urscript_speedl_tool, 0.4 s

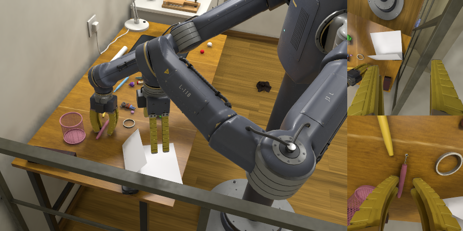R -224 945 927, -4 99 -16, 98 0 -20, 31. L -16 648 632, 0 100 0, 19 0 -98, 110. Camera 953, 4 68 74, 100 -5 0

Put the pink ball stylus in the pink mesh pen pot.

speedl(in_tool([-0.025, 0.056, 0.011, -0.01, 0.27, 0.00]), a=5) # right
rq_move(186) # right
speedl(in_tool([0.000, 0.000, 0.000, 0.00, 0.00, 0.00]), a=5) # left
rq_move(0) # left
